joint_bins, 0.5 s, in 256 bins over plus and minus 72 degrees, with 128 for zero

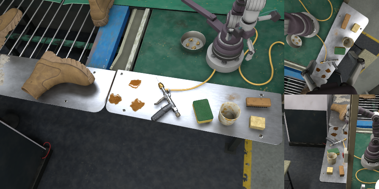R joints -45 0 1 78 0 102 49, 142 147 294, 0 0 -100, 5 100 0, 89. Camera 630 464 939, -17 -47 -87, -85 51 -10

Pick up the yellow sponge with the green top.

168 148 181 131 223 107 102 222
